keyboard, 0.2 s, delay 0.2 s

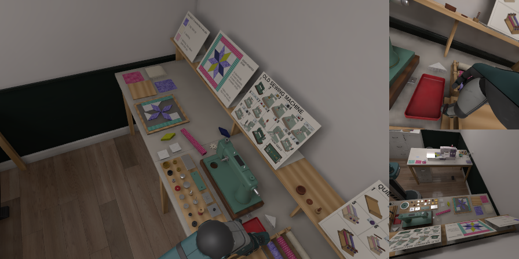R 353 1158 377, -4 95 32, 100 1 10, 28, tips 15 17 124, 15 77 125, 7 43 74. Base. Camera 1247, 5 75 66, 100 -7 0

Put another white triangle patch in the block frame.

> d32 f8 w21 q1 x1
